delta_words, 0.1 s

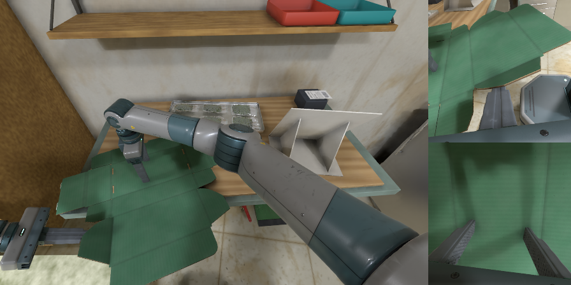R -260 590 430, 0 100 0, 23 0 -97, 90. L -331 563 180, 82 54 19, 22 0 -97, 0. Base. Head 0 46. Camera 1436, 0 72 69, 100 0 0

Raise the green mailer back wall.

R left 1 down 7 near 1 tipaway 0 open 1 L left 3 up 26 away 11 tipaway 0 open 1 B500500500
